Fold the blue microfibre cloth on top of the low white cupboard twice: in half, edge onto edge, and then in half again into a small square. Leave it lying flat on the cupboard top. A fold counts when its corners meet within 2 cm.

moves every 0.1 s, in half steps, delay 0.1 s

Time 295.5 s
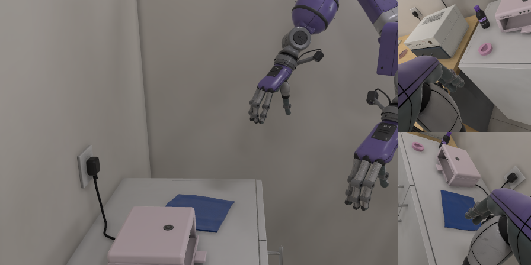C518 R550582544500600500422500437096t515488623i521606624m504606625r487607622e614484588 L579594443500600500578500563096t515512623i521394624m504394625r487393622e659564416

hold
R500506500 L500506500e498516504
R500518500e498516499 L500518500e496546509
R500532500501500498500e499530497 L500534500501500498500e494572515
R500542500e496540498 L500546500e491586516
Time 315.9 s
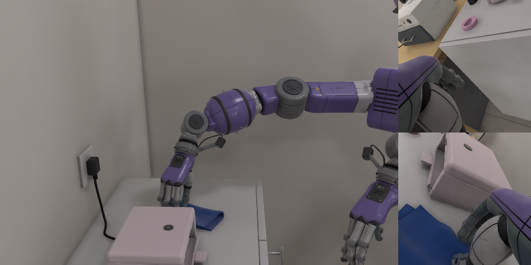C518 R483630501497600493453493412025t515527624i521566625m504566625r488567622e562572550 L579625443500600500578500563096t515512623i521394624m504394625r487393622e653620429

R501474498495504502500t500494500i500507500m500507500r500507500
R505472498494508504500t500495500
R508476497493516506500
R510482498488526508500i500501500
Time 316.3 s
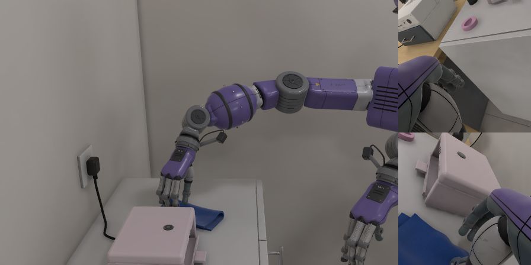C518 R483625500495599491450489414036t515522624i521572625m504572625r488573622e562567554 L579625443500600500578500563096t515512623i521394624m504394625r487393622e653620429

R514486497485530511500
R518488494486532512500
R519490491487532510500
R520492489486532512500
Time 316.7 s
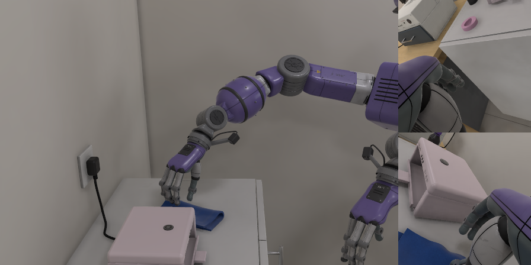C518 R485621499485597484435478428039t515520624i521573625m504574625r488574622e565557564 L579625443500600500578500563096t515512623i521394624m504394625r487393622e653620429

R519494491491532511500
R518492492494532510500e525424426
R514490493494532510500e521448439
R513496495496534509500e514472467 L500500500
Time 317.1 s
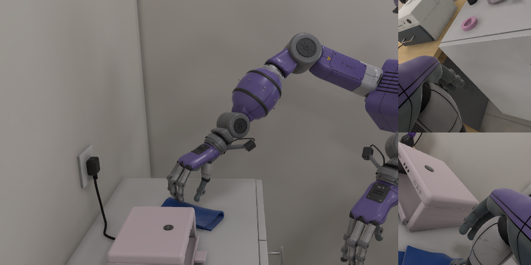C518 R490619497471594481421465450039t515520624i521573625m504574625r488574622e571538552 L579625443500600500578500563096t515512623i521394624m504394625r487393622e653619429

R516498494499534508500e508486482
R519500491500534504500e504494486
R520502489499532502500e500500485
R518504488500532500500e497506486
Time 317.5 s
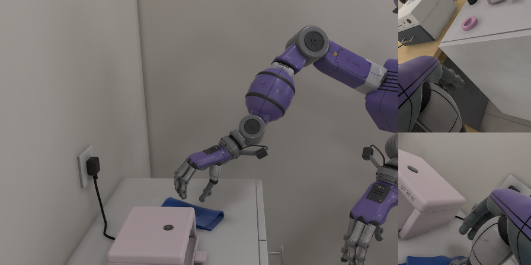C518 R493618495462592488413460471039t515520624i521573625m504574625r488574622e572537549 L579625443500600500578500563096t515512623i521394624m504394625r487393622e653620429

R515502489500532500500e495510487
R515500489501532498500e492514488
R516502487502532496500e492516484
R515504489500532494500e491520481
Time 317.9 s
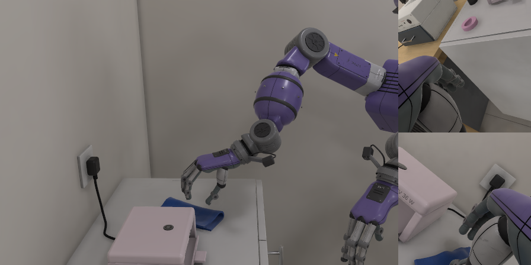C518 R496619494461592496409461490039t515520624i521573625m504574625r488574622e571539547 L579625443500600500578500563096t515512623i521394624m504394625r487393622e653620429

R515504489499534491500e489524480
R514504488499532491500e486530481
R512506488498532488500e486534481
R511510489496532488500e484540480
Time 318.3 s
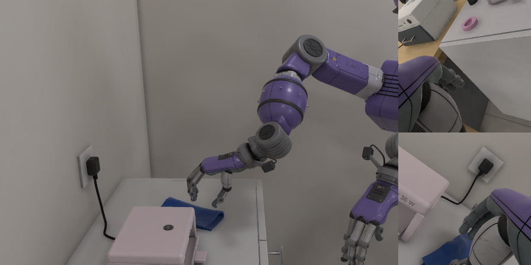C518 R500620492467594506407467516039t515520624i521573625m504574625r488574622e568546543 L579625443500600500578500563096t515512623i521394624m504394625r487393622e653620429

R508510490496532488500e484544480
R508512492496532488500e487544479
R506514492495530487500e489544480
R503512493495526487500e491542485
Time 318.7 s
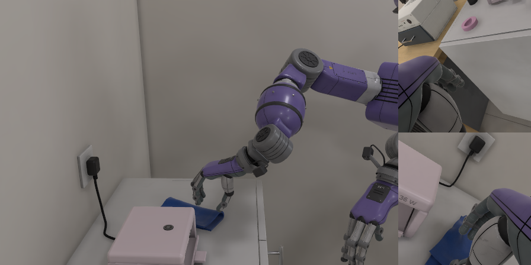C518 R502622490479597509411477539039t515520624i521573625m504574625r488574622e565555539 L579625443500600500578500563096t515512623i521394624m504394625r487393622e653620429

R499510497497518492500e493534491
R498508499499510497500e496522494
R500502500498504499500e496512498
hold
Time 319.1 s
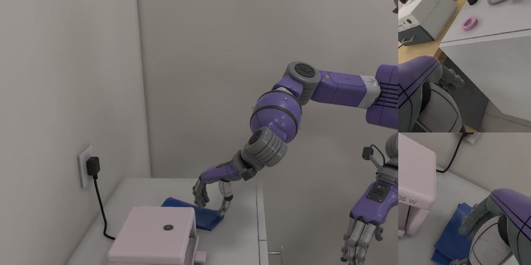C518 R502624489485598509415482550039t515520624i521573625m504574625r488574622e564560537 L579625443500600500578500563096t515512623i521394624m504394625r487393622e653620429

R500500500500500500500
hold
hold
R500502500
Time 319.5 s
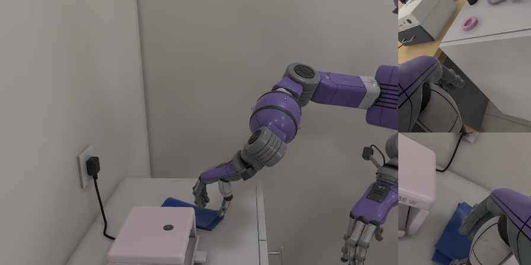C518 R502624489485598509415483550039t515520624i521573625m504574625r488574622e564560537 L579625443500600500578500563096t515512623i521394624m504394625r487393622e653620429

R500512500500504500500
R502522501500508500500
R502526501500510500500
R501524503500508500500
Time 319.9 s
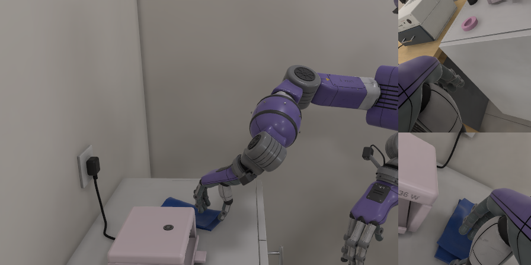C518 R503627489485598510417483553039t515520624i521573625m504574625r488574622e564561536 L579625443500600500578500563096t515512623i521394624m504394625r487393622e653620429

R502522501
R499516502
R497510501
R497508501
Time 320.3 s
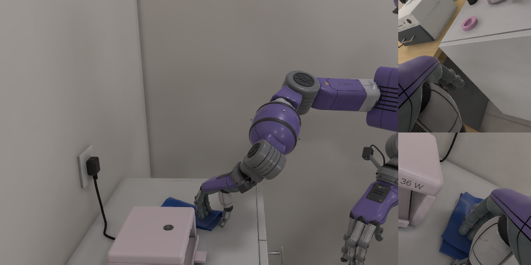C518 R503631489486598510418483555039t515520624i521573625m504574625r488574622e564565535 L579625443500600500578500563096t515512623i521394624m504394625r487393622e653620429

R500506500
R500506500
R500506500
R499506502t500503500i500498500m500497500r500497500
Rt501503500i500499500m500499500r500495500
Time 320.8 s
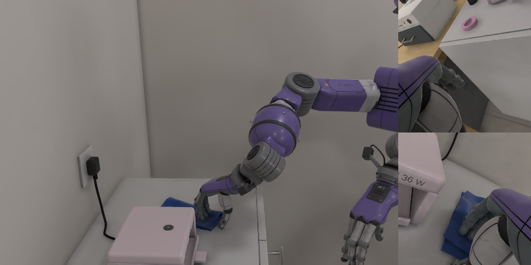C518 R503632489486598510418483555038t514520624i521573625m504574625r488574622e564566535 L579625443500600500578500563096t515512623i521394624m504394625r487393622e653620429

Rt501508499i500497500m500498500r500495500
Rt501513498i500494499m500497499r500496500
Rt501514497i500493499m500496499
R500504500t501511498i500493499m500496499r500497500
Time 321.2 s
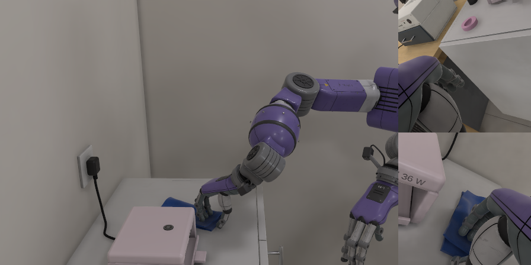C518 R502633490486599510418483555025t515530623i521569625m504570625r488568622e564566535 L579625443500600500578500563096t515512623i521394624m504394625r487393622e653620429

Rt499494502i500501501m500499501r500501500
R500504500t499494502i500502501m500501501r500498500
Rt500501500i500498500m500499500r500497500
R500506500t501506499i500495499m500497500r500496500
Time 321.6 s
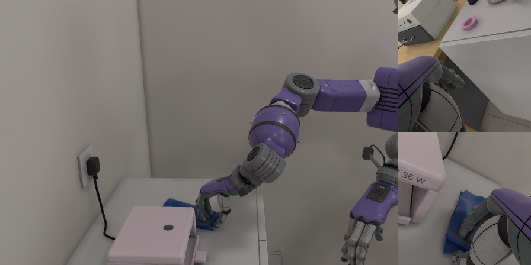C518 R502633490485598510418482555021t515532623i521567625m504568625r488567622e564566535 L579625443500600500578500563096t515512623i521394624m504394625r487393622e653620429

Rt500504499i500497499m500498499
Rt500501500i500499500m500499500r500498500
R500506500t500498501r500498500
Rt500497501
Rt500496501i500501500
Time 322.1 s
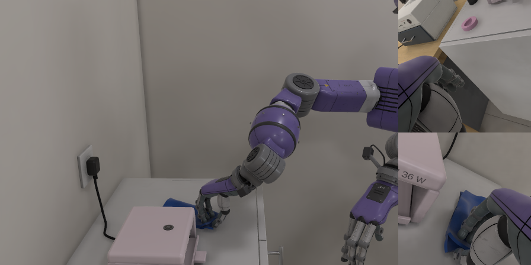C518 R502633490485598510418482555015t515535623i521564625m504566625r488562622e564566535 L579625443500600500578500563096t515512623i521394624m504394625r487393622e653620429

hold
Rt500497501i500500501
Rt500502500i500497500m500498500
Rt501507498i500495499m500497500
R500508500t501509497i500494498m500496499r500499500
Rr500498500
Rt500504499i499496499
hold
Ri500496499m500498500
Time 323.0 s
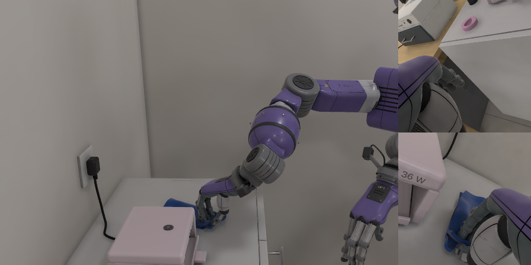C518 R502633490485598510418482555005t516542621i521561624m504563624r488559622e564567535 L579625443500600500578500563096t515512623i521394624m504394625r487393622e653620429

Rt500503499i500495499
Rt500504499m500498500r500499500
Rm500498500
Ri500495499
Rm500497500r500499500
Rt501505499
Ri500494498r500499500
Rm500497499r500499500
Rt500506498r500498500
Ri499494499e495524507
hold
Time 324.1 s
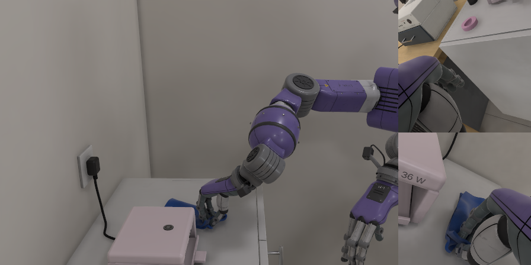C518 R502633490485598510418482555002t516543622i521560624m504561624r488557622e564567535 L579625443500600500578500563096t515512623i521394624m504394625r487393622e653620429

R499500502
R500494500i500494498m500497500
R497482503r500499500
R493472506t501507498i500494498
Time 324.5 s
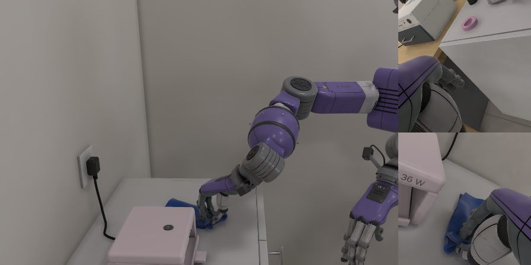C518 R502632490486598510418482555001t515543622i521558625m504559624r488556622e563569536 L579625443500600500578500563096t515512623i521394624m504394625r487393622e653620429

R485462509499498497500
R476458516i500494498
R463462526i500493498m500498499r500499500
R452474532498498499500t501507497
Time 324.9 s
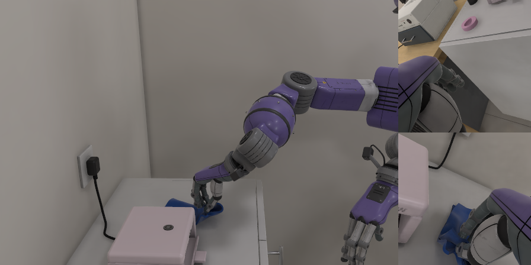C518 R498624493487599509418484554000t516544622i521558625m504558624r488555622e563565538 L579625443500600500578500563096t515512623i521394624m504394625r487393622e653620429

R447490534
R445502538499498497500
R449512535m500499500
R455514529498498499500
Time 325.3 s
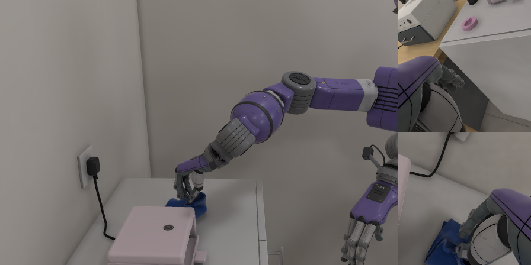C518 R486623501489599508417486553000t516544622i521558625m504557624r488555622e563567539 L579625443500600500578500563096t515512623i521394624m504394625r487393622e653620429

R465516522
R471514518
R482512512i499493498
R491506507
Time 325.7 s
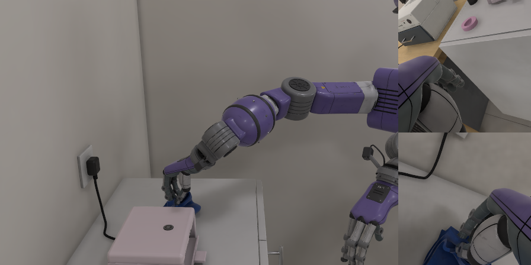C518 R479626505489599508416487553000t516543622i521558625m504557624r488555622e563570537 L579625443500600500578500563096t515512623i521394624m504394625r487393622e653620429

R497504503
R497502501m500499500r500499500
hold
hold
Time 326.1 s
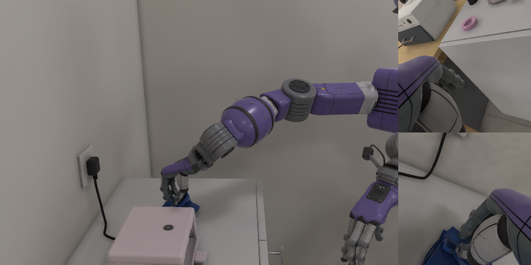C518 R479626505489599508416486553000t516543622i521558625m504556624r488554622e563570537 L579625443500600500578500563096t515512623i521394624m504394625r487393622e653620429

R497498503499500502500t501508497
R492498508501500503500
R490498509503500503500
R491500507503500503500
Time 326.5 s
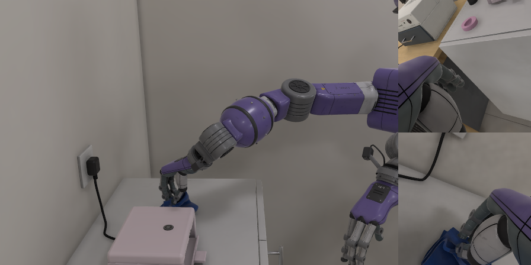C518 R478626506487599508416485553000t516543622i521558625m504556624r488554622e563570537 L579625443500600500578500563096t515512623i521394624m504394625r487393622e653620429

R494500504502500505500t500504499i500495499m499500500r500502500
R497504501502500505500t500496501i500500499m500503501r500505500
R497506501t499488502i500505500m500507501r500509500
Rt499490502i500503500m500503501r500505500
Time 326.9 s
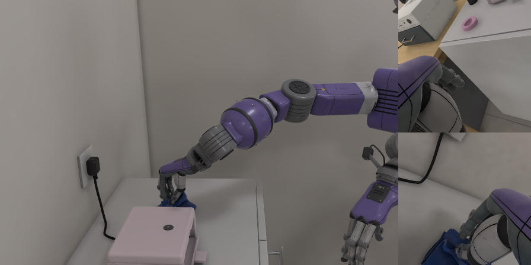C518 R476627507484598510417481552002t515541623i521558625m504558625r488557622e563571537 L579625443500600500578500563096t515512623i521394624m504394625r487393622e653620429

R497502501t500488501i500507501m500506500r500508500
R495500502t500493500i500502500m500502500r500503500
R488498508t500490500i500506500m500507500r500507500
R484494513t500495500
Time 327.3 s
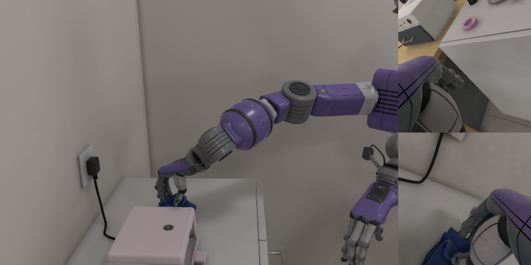C518 R475627508484598510417481553023t515527624i521564625m504565625r488565622e563572536 L579625443500600500578500563096t515512623i521394624m504394625r487393622e653620429

R492482514499502497500t500498500
R508470512496506494500m500501500
R524468516494508493500t500501500
R530478521495506491500
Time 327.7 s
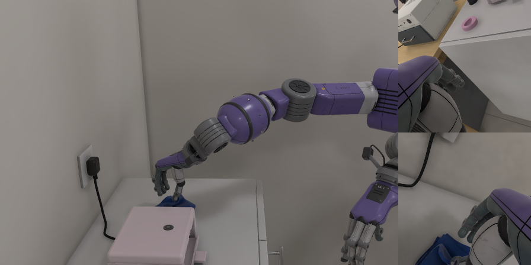C518 R475622510487599508418485555029t515525624i521568625m504569625r488569622e563570537 L579625443500600500578500563096t515512623i521394624m504394625r487393622e653620429

R528490521496506494500
R521498513498504495500
R512502507
R504500502499502497500
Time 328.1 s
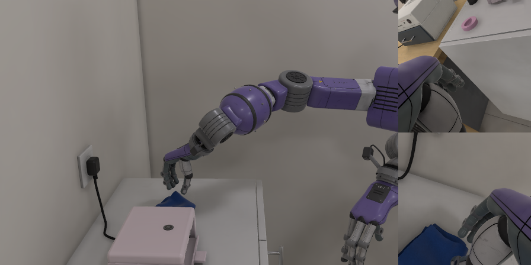C518 R481621514491599506419489558028t515525624i521568625m504569625r488569622e562566545 L579625443500600500578500563096t515512623i521394624m504394625r487393622e653620429

hold
hold
R506508496498502499500
R510518491497504497500
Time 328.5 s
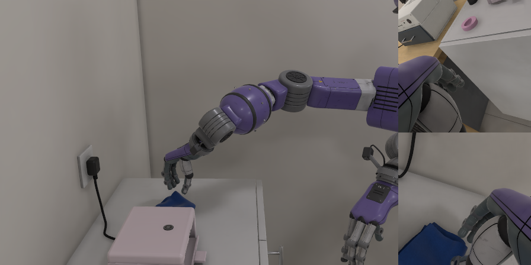C518 R481621514492600506420490559028t515525624i521568625m504569625r488569622e562566545 L579625443500600500578500563096t515512623i521394624m504394625r487393622e653620429

R510530491496506494500
R507538494496508494500
R503536499
R500526500e499518497
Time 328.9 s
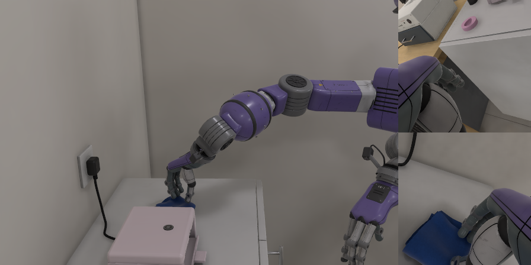C518 R483627512496600503423495563028t515525624i521568625m504569625r488569622e562568544 L579625443500600500578500563096t515512623i521394624m504394625r487393622e653620429

R500518500e498514499
R500512500e498510499
hold
hold
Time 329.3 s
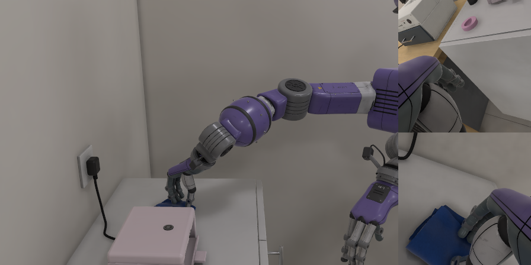C518 R483631512496600503423495563028t515525624i521568625m504568625r488569622e562571543 L579625443500600500578500563096t515512623i521394624m504394625r487393622e653620429

Ri500501500
hold
Rt501499500i500503500m500502500r500501500
R500494500t501498500
R500484500t501496500i500505500m500504500r500503500
R501466498502500501500t500490500i500509500m500509500r500507500
R503450497503500503500t500492500i500506500m500507500
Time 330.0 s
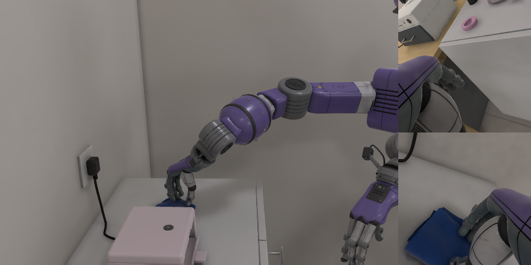C518 R483627512496600504423494563038t515521624i521574625m504573625r488573622e562570543 L579625443500600500578500563096t515512623i521394624m504394625r487393622e653620429

R511432489502500505500t500496500m500503500
R519422486503500503500
R529416477505500504500i500499500
R537424470505500504500
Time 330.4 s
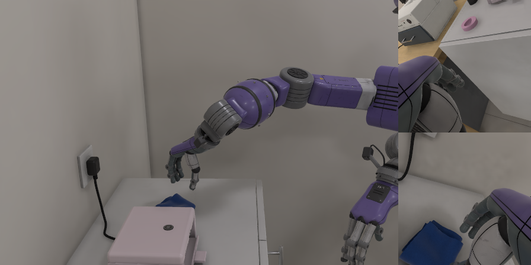C518 R487611509492599506423490563045t515517624i521577625m504576625r488577622e563561545 L579625443500600500578500563096t515512623i521394624m504394625r487393622e653620429

R537440470505500504500
R533458473503500503500
R524474478
R514486486
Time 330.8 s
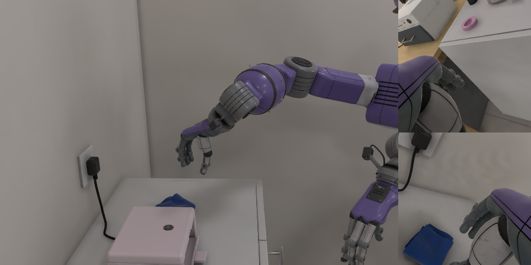C518 R493601504489599508423486562045t515517624i521576625m504576625r488577622e564556544 L579625443500600500578500563096t515512623i521394624m504394625r487393622e653620429

R507494494
R503498499500500500500
hold
hold
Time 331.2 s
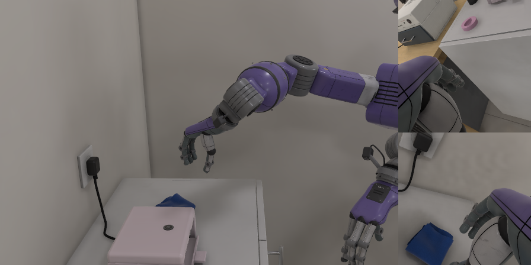C518 R495600503489599508423486562045t515517624i521576625m504576625r488577622e565555544 L579625443500600500578500563096t515512623i521394624m504394625r487393622e653620429

R495504502t500503500i500498500m500498500r500497500
R488508504i500499500m500499500r500496500
R475514507497498501500t500507499i500497500m500498500
R466520509493494501500t499500500i500501500m500501500
R456530516491494501500t500504500i500497500m500498500
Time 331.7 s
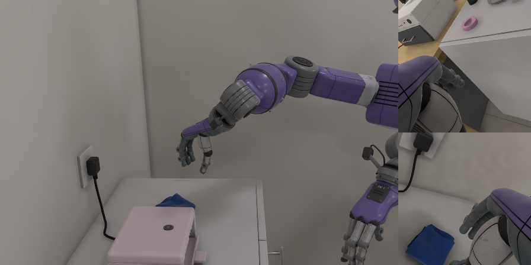C518 R492601503489599508423487562040t515520624i521574625m504575625r488573622e564556543 L579625443500600500578500563096t515512623i521394624m504394625r487393622e653620429

R452536517491494501500t500500501i500498500
R447542517488492502500t500503500i500498500m500499500
R450544516488492504500t500508499i500495500m500497500
R454548517488492502500t500499500i500500501m500499500
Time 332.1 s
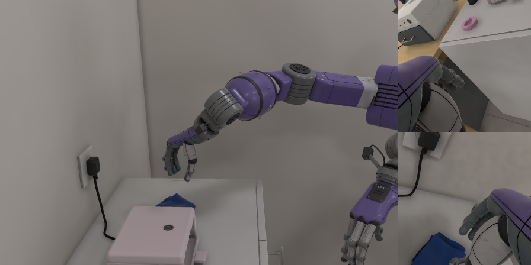C518 R482609506489599500420491559036t515522624i521572625m504573625r488573622e563561543 L579625443500600500578500563096t515512623i521394624m504394625r487393622e653620429

R456552516490492502500i500501500
R464556513493492501500
R472560510494492500500
R482552508496494498500
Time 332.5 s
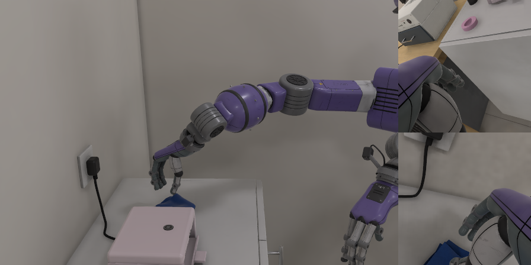C518 R473620510489599492416495555035t515522624i521572625m504572625r488573622e562569542 L579625443500600500578500563096t515512623i521394624m504394625r487393622e653620429

R490546504
R495532502500498500500
R498520499
hold
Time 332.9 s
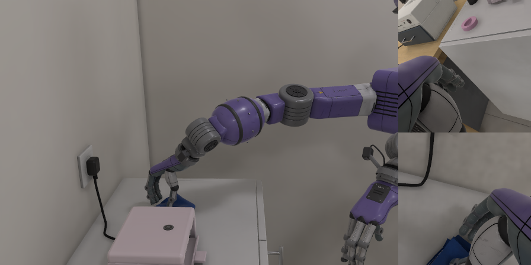C518 R470630511490599491415496552036t515522624i521572625m504572625r488573622e562575539 L579625443500600500578500563096t515512623i521394624m504394625r487393622e653620429

R500504500
Rt500503500i500498500m500498500r500497500
Rt500504500i500499500m500499500r500494500
Rt500509499i500496500m500498500
Rt501514497i500493499m500497499r500496500
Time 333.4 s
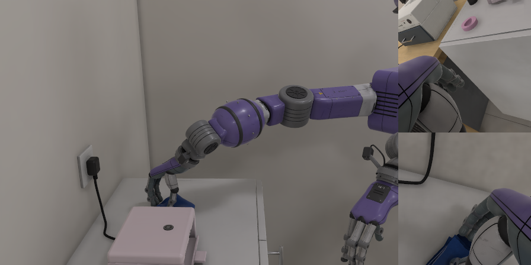C518 R470631511490599490415496552033t515523624i521571625m504571625r488570622e562575539 L579625443500600500578500563096t515512623i521394624m504394625r487393622e653620429

Rt501514496i500492498m500496499
Rt501510497i500493498m500495499r500497500
Rr500497500
Rt500503500
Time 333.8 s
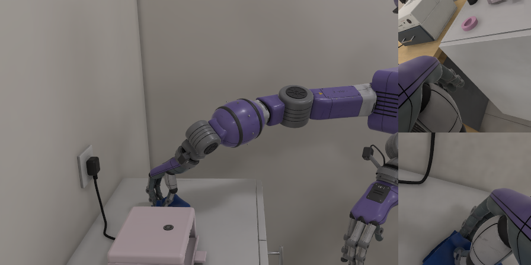C518 R470631511490599490415496552012t517537621i521562623m504566624r488565622e562575539 L579625443500600500578500563096t515512623i521394624m504394625r487393622e653620429

Rt500503500i500498500m500498500r500498500
Rr500498500
Rt500504499i500497500m500497500r500498500
Ri500496500r500498500
Rt500504499m500497500r500498500
